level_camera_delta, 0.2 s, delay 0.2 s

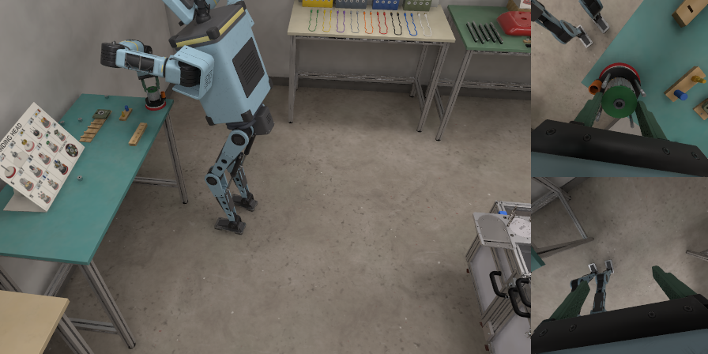R -423 1115 2234, 0 100 -1, 34 1 94, 110. L -631 1179 1918, 0 100 0, -94 0 -35, 59. Base. Camera 2107, -1 70 72, 100 2 0

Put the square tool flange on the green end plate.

R500500500 L500499500500499500515
